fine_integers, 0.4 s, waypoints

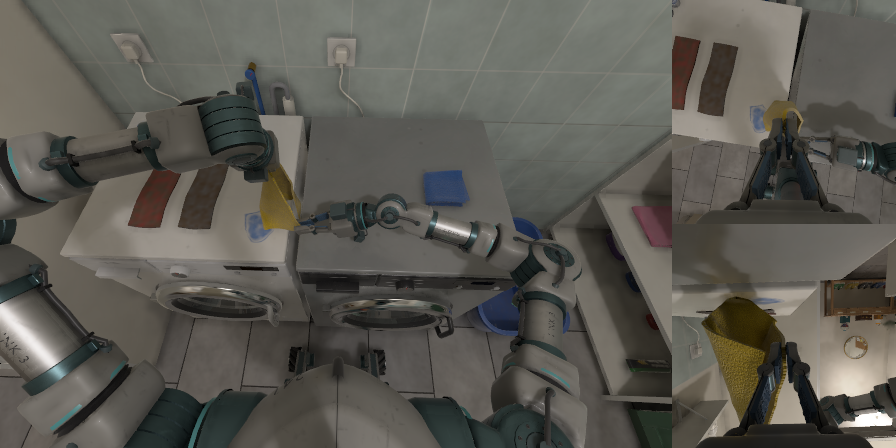R 454 96 940, -2 94 -34, -100 -3 0, 6. L 495 149 1116, 50 6 -87, 12 -99 0, 3. Base. Head 2 61. Camera 120 3 1559, 49 1 -87, 3 -100 0
45438,9639,94002,-14805,14402,10411,607,49481,14915,111647,-29964,-1870,-8046,302,0,0,0,304,10584

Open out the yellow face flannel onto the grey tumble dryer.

45961,9675,93944,-14831,14420,10403,0,49479,14912,111647,-29952,-1878,-8048,509,-1,5,-1,303,10584
